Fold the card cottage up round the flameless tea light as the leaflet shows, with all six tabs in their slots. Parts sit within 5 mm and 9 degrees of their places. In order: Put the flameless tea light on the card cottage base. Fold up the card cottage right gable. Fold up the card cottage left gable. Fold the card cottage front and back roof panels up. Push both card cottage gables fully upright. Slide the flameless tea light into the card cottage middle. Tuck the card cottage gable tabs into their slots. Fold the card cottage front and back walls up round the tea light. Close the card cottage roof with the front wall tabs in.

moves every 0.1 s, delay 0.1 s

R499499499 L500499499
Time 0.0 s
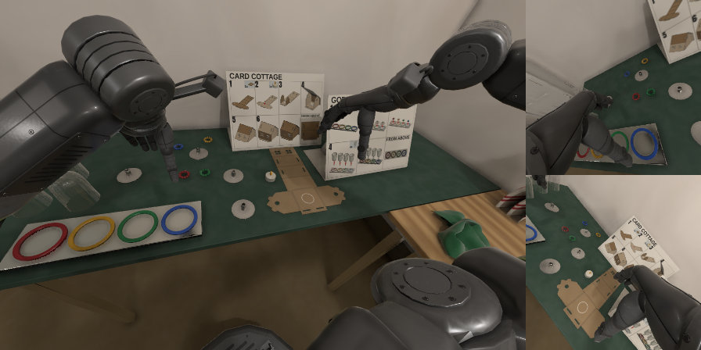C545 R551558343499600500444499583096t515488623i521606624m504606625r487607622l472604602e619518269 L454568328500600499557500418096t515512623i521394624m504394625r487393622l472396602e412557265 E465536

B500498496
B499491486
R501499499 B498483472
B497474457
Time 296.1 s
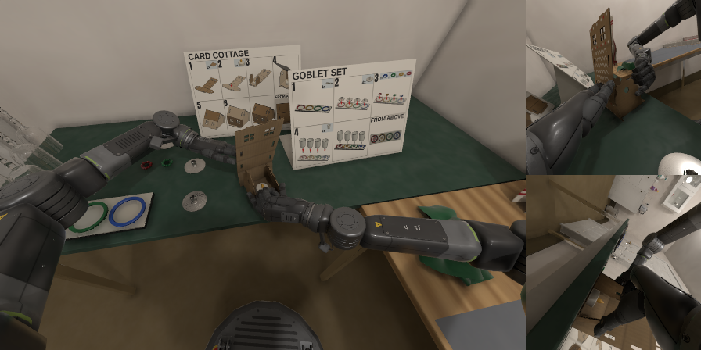C550 R499606321464521591407499463060t519494624i515593627m506543573r490541565l479540559e612577267 L468608338537584461407537492030t556397575i526357597m504347602r482356598l460378587e396570289 E503540

R497500499
hold
R499499498
hold
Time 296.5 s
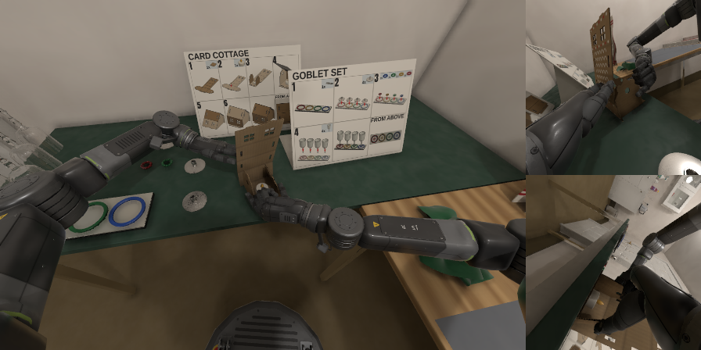C550 R498606321464521591407499463058t519496625i515593627m506543573r490541565l479540559e611578268 L468608338537584461407537492030t556397575i526357597m504347602r482356598l460378587e396570289 E503540

R500499499
hold
Rt500496499
Rt498482494
Rt497479492
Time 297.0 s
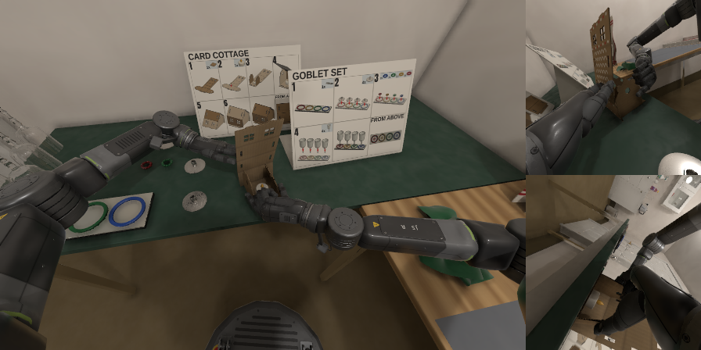C550 R498606321464521591407499463061t518493624i515594627m506543573r490541565l479540559e611578268 L468608338537584461407537492030t556397575i526357597m504347602r482356598l460378587e396570289 E503540

Rt497482492
Rt499492496
Rt500501501
Rt501505503
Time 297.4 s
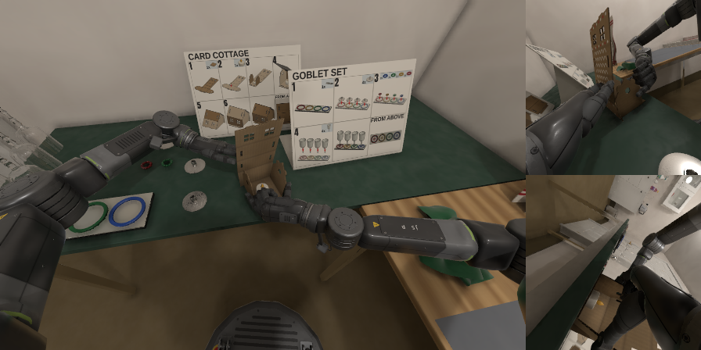C550 R498606321464522591407499463081t516473616i515594627m506543573r490541565l479540559e611578268 L468608338537584461407537492030t556397575i526357597m504347602r482356598l460378587e396570289 E503540

Rt500509504
Rt501510504
Rt501510504
Rt502509504
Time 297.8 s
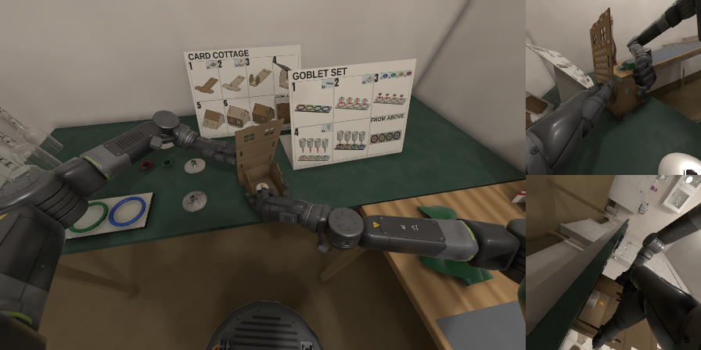C550 R498606321464521591407499463071t516483621i515594627m506543573r490541565l479540559e611578268 L468608338537584461407537492030t556397575i526357597m504347602r482356598l460378587e396570289 E503540

Rt501503501
Rt499496498
Rt499493497
Rt498488495
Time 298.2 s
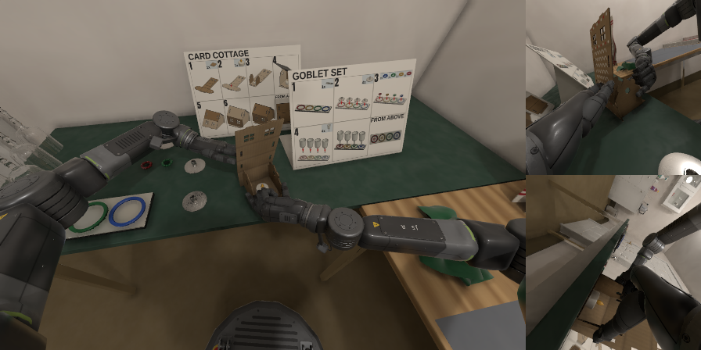C550 R498606321464522591407499463070t517484621i515594627m506543573r490541565l479540559e611578268 L468608338537584461407537492030t556397575i526357597m504347602r482356598l460378587e396570289 E503540

Rt498490495
Rt500497499
Rt501501501
Rt501505502
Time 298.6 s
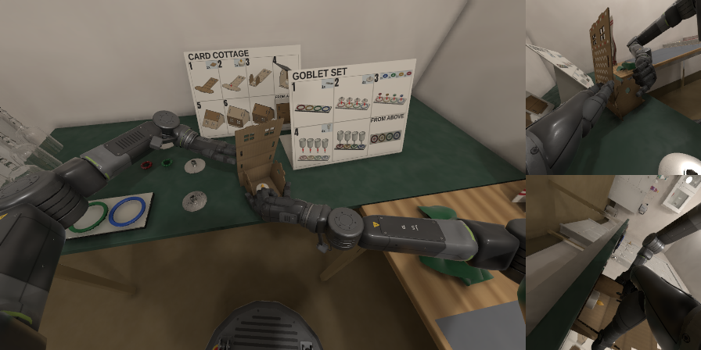C550 R498606321464521591407499463079t515475618i515594627m506543573r490541565l479540559e611578268 L468608338537584461407537492030t556397575i526357597m504347602r482356598l460378587e396570289 E503540

Rt502507503
Rt503509504
R500499499t503508504
Rt502504502
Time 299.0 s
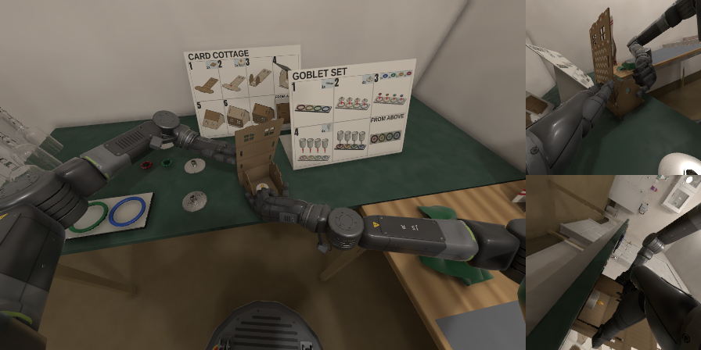C550 R498606321464521591407499463072t517482621i515594627m506543573r490541565l479540559e611578268 L468608338537584461407537492030t556397575i526357597m504347602r482356598l460378587e396570289 E503540

Rt500499499
Rt499495498
Rt500494497
Rt498490495
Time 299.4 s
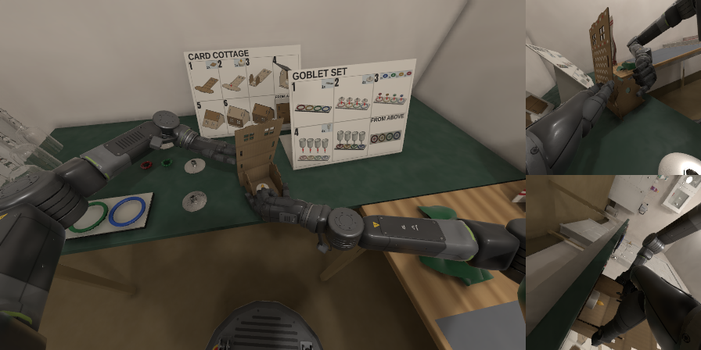C550 R498606321464522591407499463073t518481621i515594627m506543573r490541565l479540559e611578268 L468608338537584461407537492030t556397575i526357597m504347602r482356598l460378587e396570289 E503540

Rt497491495
Rt499496498
hold
hold
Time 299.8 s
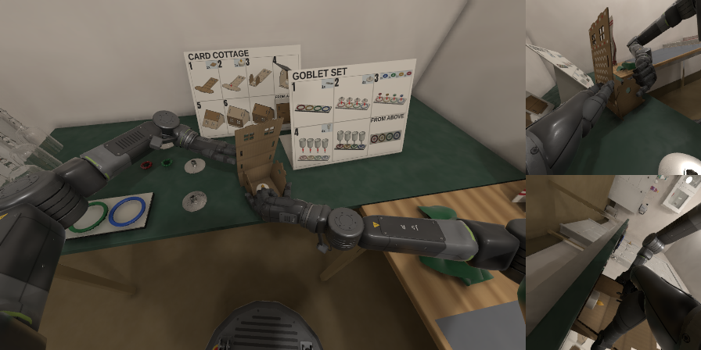C550 R498606321464521591407499463082t516472616i515594627m506543573r490541565l479540559e611578268 L468608338537584461407537492030t556397575i526357597m504347602r482356598l460378587e396570289 E503540

Rt500502501
Rt500504502
Rt499506503
Rt499506503
Rt499506503
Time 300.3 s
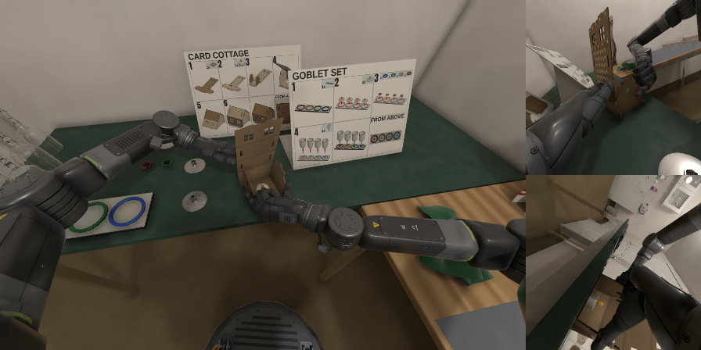C550 R498606321464521591407499463078t516476618i515594627m506543573r490541565l479540559e611578268 L468608338537584461407537492030t556397575i526357597m504347602r482356598l460378587e396570289 E503540

Rt499505502
hold
Rt499501500
Rt500499500
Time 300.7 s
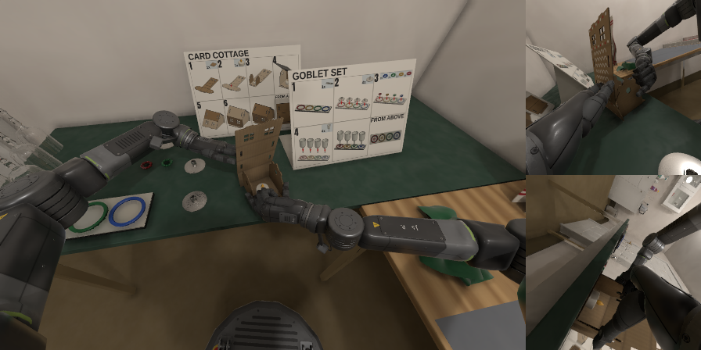C550 R498606321464521591407499463074t515480620i515594627m506543573r490541565l479540559e611578268 L468608338537584461407537492030t556397575i526357597m504347602r482356598l460378587e396570289 E503540

hold
Rt500501501 L501499498
L501499497
Rt501498499 L502499496
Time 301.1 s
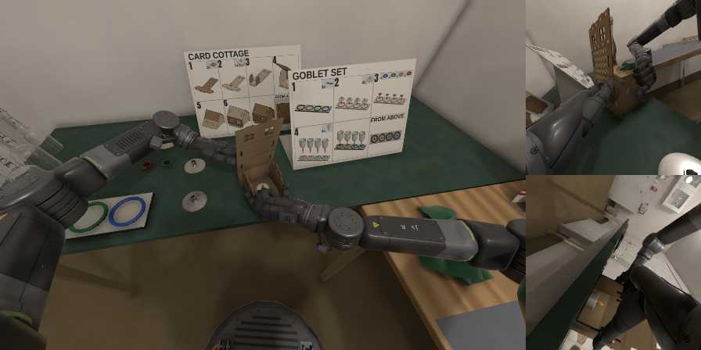C550 R498606321464521591407499463075t515479620i515594627m506543573r490541565l479540559e611578268 L468608338537584461407537492030t556397575i526357597m504347602r482356598l460378587e396570289 E503540

Rt500494497 L502499495
Rt500493496 L503500494
L502500494
L502500496
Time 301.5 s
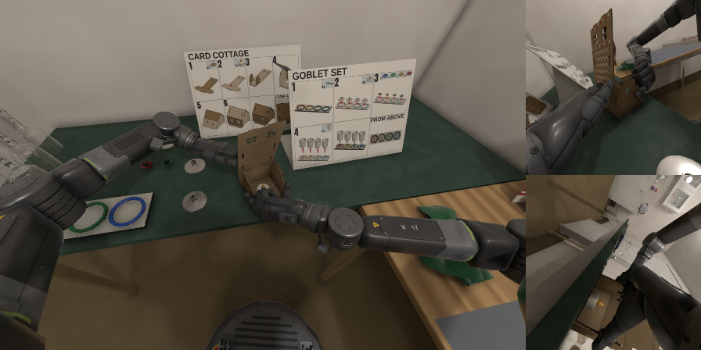C550 R498606321464521591407499463080t515474617i515593627m506543573r490541565l479540559e611578268 L469608337537584461407537492030t556397575i526357597m504347602r482356598l460378587e395570288 E503540

Rt500499499 L501500497
Rt501501501
Rt502502502
Rt502503502
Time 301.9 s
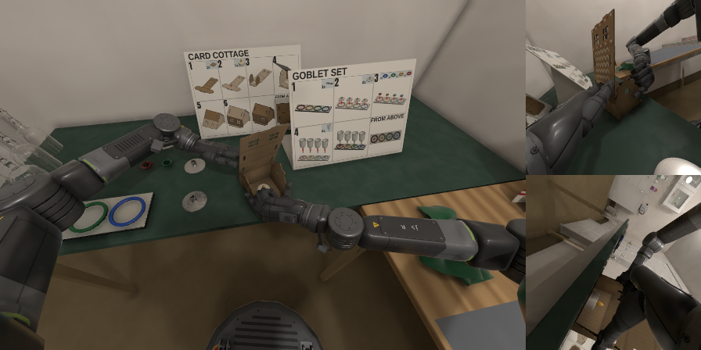C550 R498606321464521591407499463083t515471615i515593627m506543573r490541565l479540559e611578268 L469608336537584461408537492030t556397575i526356596m504347602r482356598l460378587e395571288 E503540

Rt502505503
Rt501502501
hold
Rt501499499
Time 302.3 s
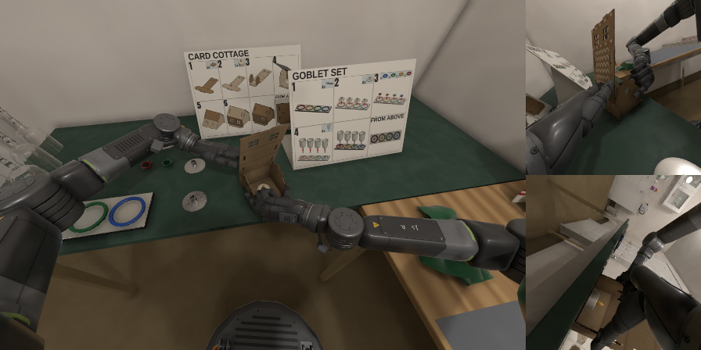C550 R498606321464521591407499463078t517476618i515593627m506543573r490541565l479540559e611578268 L469608336537584461408537492030t556397575i526356596m504347602r482356598l460378587e395571288 E503540

Rt500498499
hold
Rt498501501
Rt499502501
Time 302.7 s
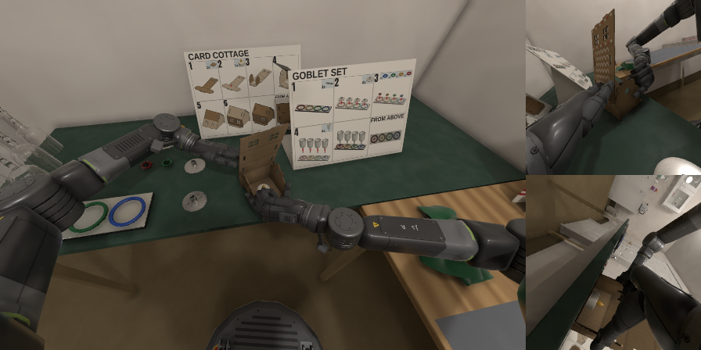C550 R498606321464521591407499463080t517474617i515593627m506543573r490541565l479540559e611578268 L469608336537584461408537492030t556397575i526356596m504347602r482356598l460378587e395571288 E503540

Rt499499500
Rt500495497
Rt500493496
Rt500490494
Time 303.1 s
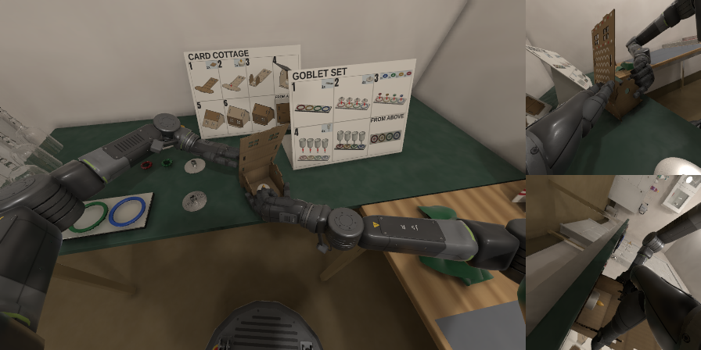C550 R498606321464521591407499463079t517475618i515593627m506543573r490541565l479540559e611578268 L469608336537584461408537492030t556397575i526356596m504347602r482356598l460378587e395571288 E503540

Rt500498499
Rt500502501
Rt500504503
Rt501506503
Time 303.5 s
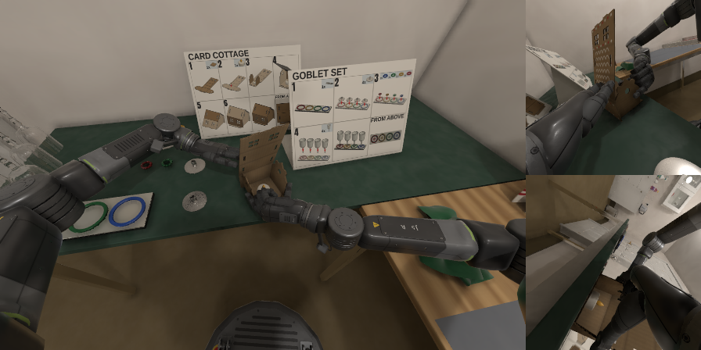C550 R498606321464521591407499463083t517471615i515593627m506543573r490541565l479540559e611578268 L469608336537584461408537492030t556397575i526356596m504347602r482356598l460378587e395571288 E503540

Rt501507504
Rt500503501
Rt499503501
R501499500t498502501
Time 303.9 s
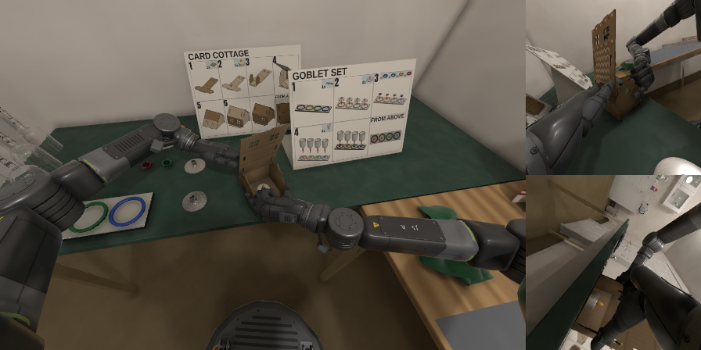C550 R498606321464521591407499463077t517477619i515593627m506543573r490541565l479540559e611578268 L469608336537584461408537492030t556397575i526356596m504347602r482356598l460378587e395571288 E503540

Rt498504502
R502498501t498504502
R502498501 L501499499
hold
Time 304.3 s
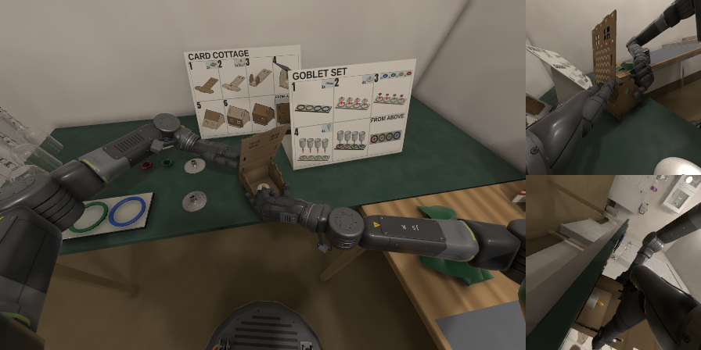C550 R498606321464522591407499463075t516479620i515594627m506543573r490541565l479540559e611578267 L469608336537584461408537492030t556397575i526356596m504347602r482356598l460378587e395571288 E503540

hold
R500499499
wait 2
L500500499
hold
L500501500
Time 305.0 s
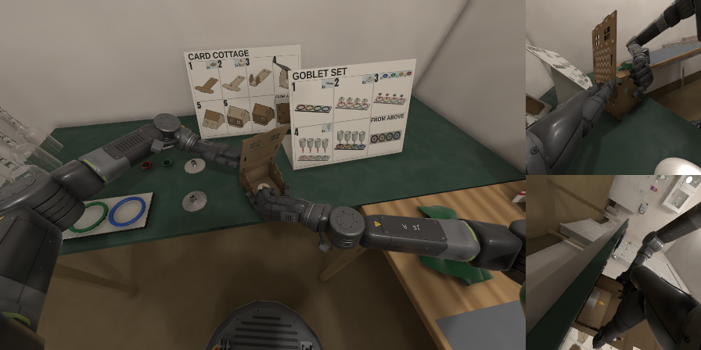C550 R498606321464521591407499463074t515480620i515594627m506543573r490541565l479540559e611577267 L469608336537584461408537492030t556397575i526356596m504347602r482356598l460378587e395571288 E503540

hold
L500501499
hold
hold
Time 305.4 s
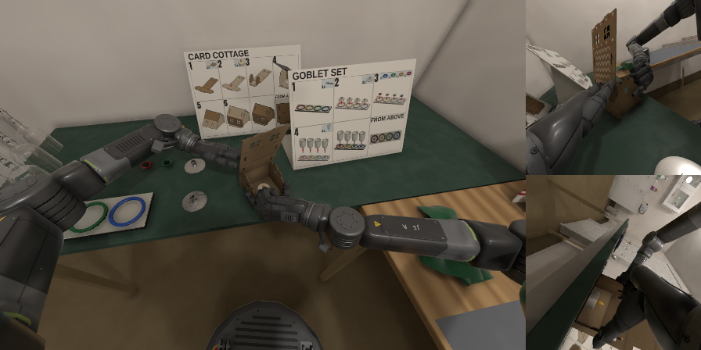C550 R498606321464521591407499463074t515480620i515593627m506543573r490541565l479540559e611577267 L469609336537584461408537492030t556397575i526356596m504347602r482356598l460378587e395571288 E503540

L500500499
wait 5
L501499499
hold
hold
hold
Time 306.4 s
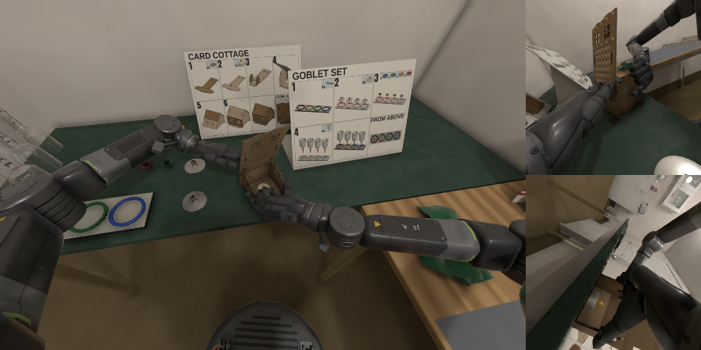C550 R498606321464521591407499463074t515480620i515593627m506543573r490541565l479540559e611577267 L469609336537584461408537492030t556397575i527356596m504347602r482356598l460378587e395571288 E503540

Rm499499494
hold
Rm499498494
Rm500498496
Rm500498497
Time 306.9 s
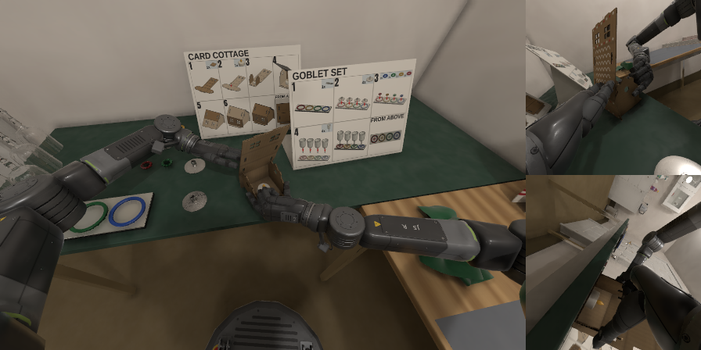C550 R498606321464521591407499463073t515480620i515593627m505542566r490541565l479540559e611577267 L469609336537584461408537492030t556397575i527356596m504347602r482356598l460378587e395571288 E503540

hold
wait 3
L500499500
L499499501
L496499505
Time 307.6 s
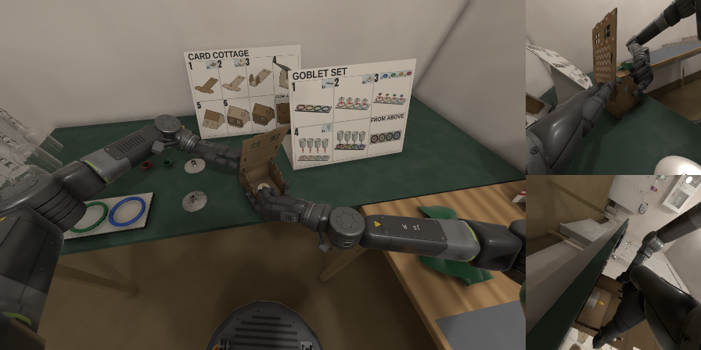C550 R498606321464521591407499463072t515480620i515593627m505540564r490541565l479540559e611577267 L469609336537584461408537492030t556397575i527356596m504347602r482356598l460378587e395571288 E503540

L494500508
L493501511
L492502512
L492502513
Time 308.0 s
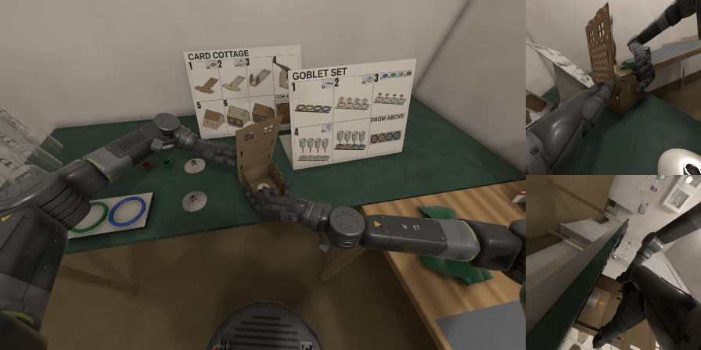C550 R498606321464521591407499463072t515480620i515593627m505540564r490541565l479540559e611577267 L467610339537584461408537492030t556397575i526356596m504347602r482356598l460378587e397571289 E503540

R500499499500501499500 L493502513
R499499499500502499500 L494501511
R499499499500502500500 L494500510
R499499499500502500500 L494497509
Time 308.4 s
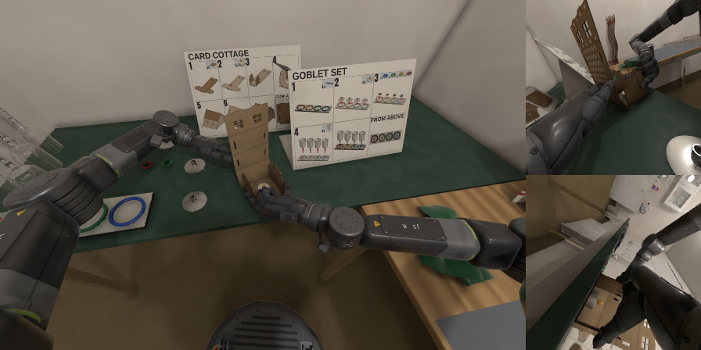C550 R498605321465522591407500464072t515480620i515593627m505540564r490541565l479540559e611577268 L464611344537584461408537492030t556397575i526357597m504347602r482356598l460378587e402571292 E503540

R500499499500502500500 L495494509
R500499499500502500500 L495490508
R500499499500503500500 L496488508
R499499499 L496486507
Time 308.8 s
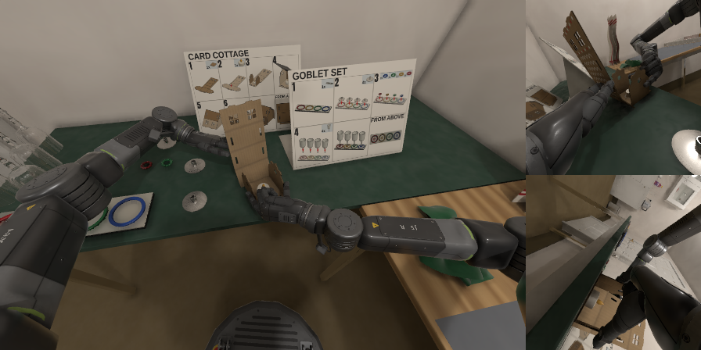C550 R498606321468522592406500467072t515480620i515594627m505540564r490541565l479540559e610578268 L462609348537584461408537492030t556397575i526357597m504347602r482356598l460378587e406569295 E503540

L497484506
R499500499500501500500 L498483505e507488507
L500485504
L500488502
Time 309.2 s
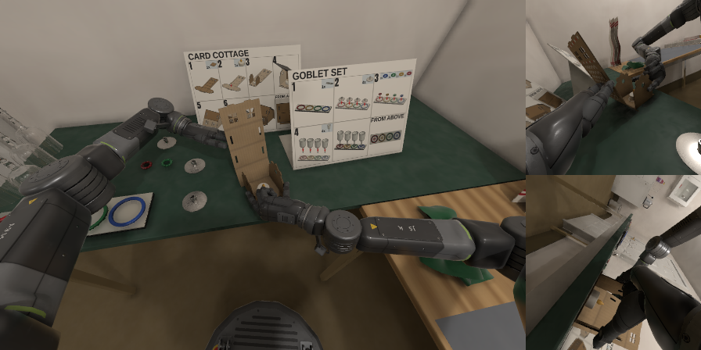C550 R498606321470522593405500469072t515480620i515593627m505540564r490541565l479540559e610578269 L461603351537584461407537492030t556397575i526357597m504347602r482356598l460378587e409565297 E503540

L500491500
L500494499
hold
hold
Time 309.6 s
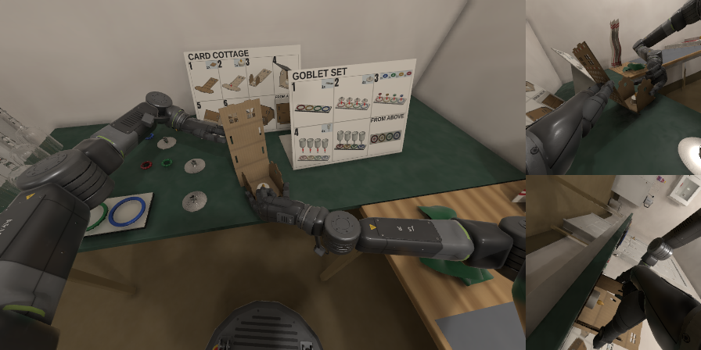C550 R498606321470522593405500469072t515480620i515593627m505540564r490541565l479540559e610578269 L461600352537584461407537492030t556397575i526357597m504347602r482356598l460378587e409564297 E503540

Ri506510498
Ri507512497
Ri507509498
Ri504509497
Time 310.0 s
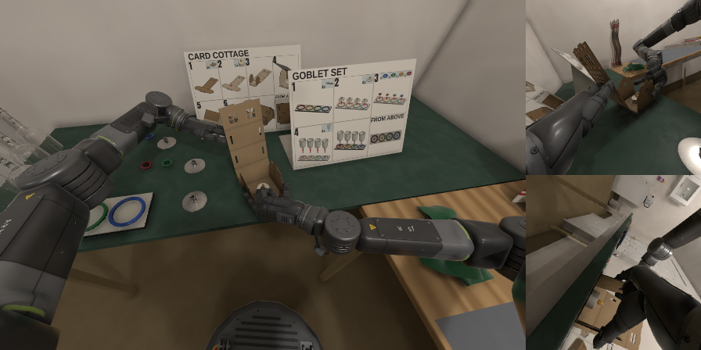C550 R498606321470522593405500469076t515480620i519601625m505540564r490541565l479540559e610578269 L461600352537584461407537492030t556397575i526357597m504347602r482356598l460378587e409564297 E503540

Ri502510496
hold
Ri500507497
Ri500508496
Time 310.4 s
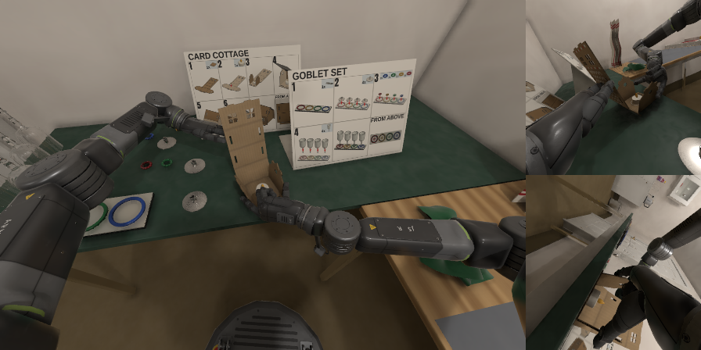C550 R498606321470522593405500469081t514481620i523613621m505540564r490541565l479540559e610578269 L461600352537584461407537492030t556397575i526357597m504347602r482356598l460378587e409564297 E503540

Ri500507496
Ri501505497
Ri501505497
hold
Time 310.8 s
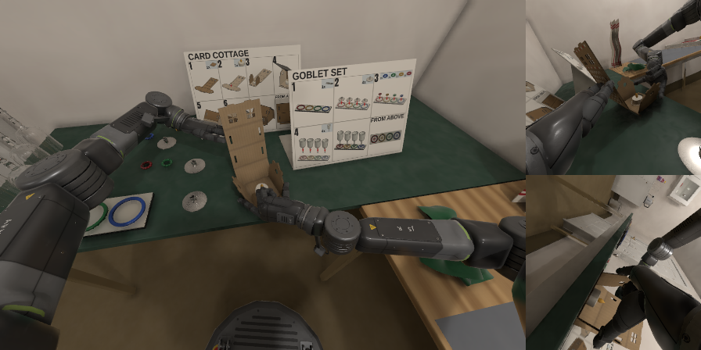C550 R498606321470522593405500469085t515481620i524620618m505540564r490541565l479540559e610578269 L461600352537584461407537492030t556397575i527357597m504347602r482356598l460378587e409564297 E503540

Ri500505497
Ri500505496
Ri500505496
R502498500
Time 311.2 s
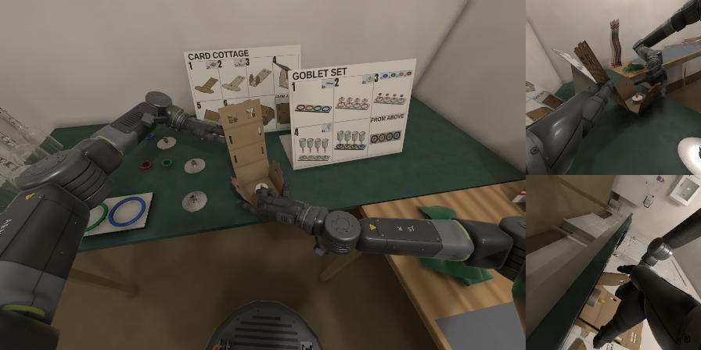C550 R498606321470522593405500469087t515481620i524625614m505540564r490541565l479540559e610578269 L461600352537584461407537492030t556397575i527357597m504347602r482356598l460378587e409564297 E503540

R504498501500499501500i500505496
R506497502500498501500
R507498503500496502500t500501500
R507498504500496502500i501505496
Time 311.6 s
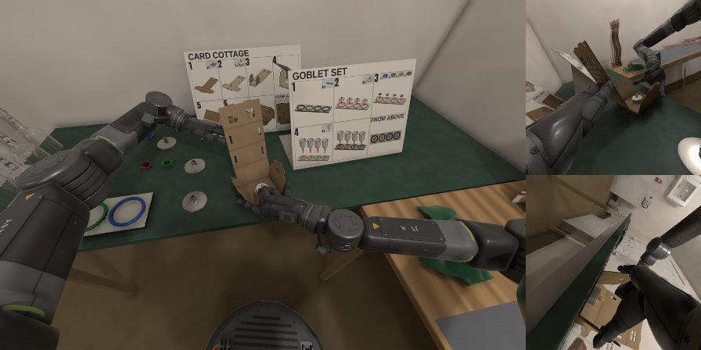C550 R499605322468522592405499468088t515481620i524627613m505540564r490541565l479540559e611578268 L461600352537584461407537492030t556397575i526357597m504347602r482356598l460378587e409564297 E503540

R506498503500496502500
R504498502499496501500
R503497502499496501500i500505496
R502497502499497502500
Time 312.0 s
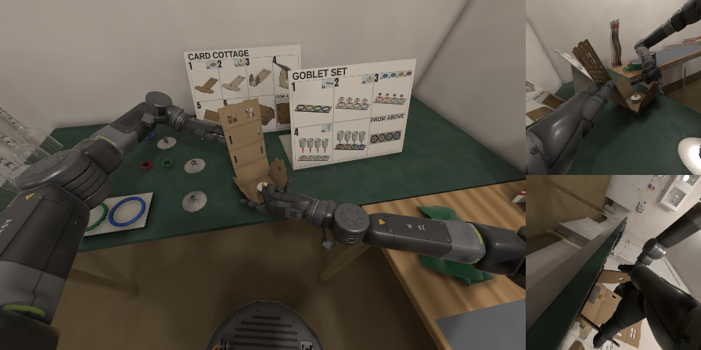C550 R501605323462522590408496462089t515481620i525630611m505540564r490541565l479540559e613578265 L461600352537584461407537492030t556397575i527357597m504347602r482356598l460378587e408564297 E503540

R501497501500497502500i500505496
R501497500500497502500i500502498
R501497500
R501497500i500499501
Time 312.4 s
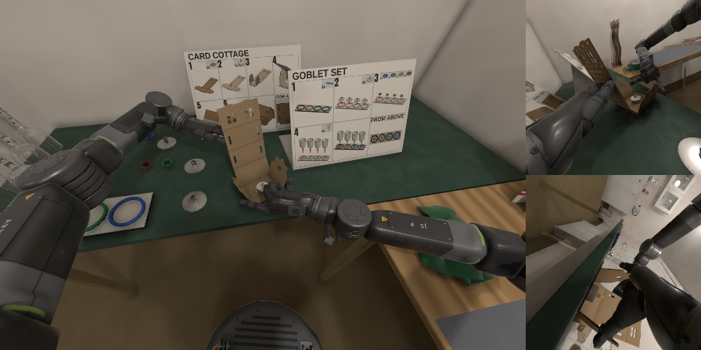C550 R501604324458521588409494459091t515481620i525634607m505540564r490541565l479540559e614579263 L461600352537584461407537492030t556397575i526357597m504347602r482356598l460378587e408564297 E503540

hold
hold
Rt500498500i500501499
Rt501498499i498491507
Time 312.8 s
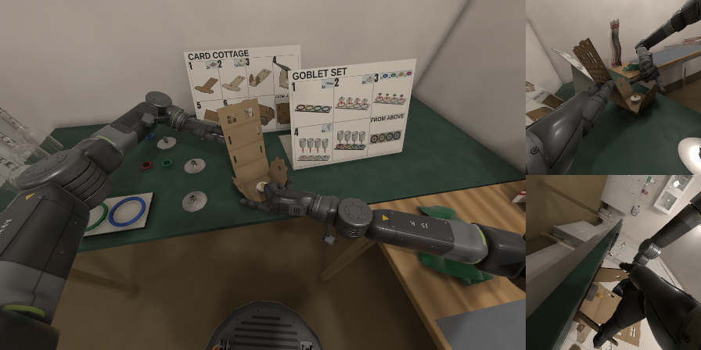C550 R502604324458521588409494458091t515481620i525633608m505540564r490541565l479540559e614579263 L461600352537584461407537492030t556397575i527357597m504347602r482356598l460378587e408564297 E503540

Rt503506503
Rt503508503i498491506
Rt502510504i498490506
Rt501511503i498492505
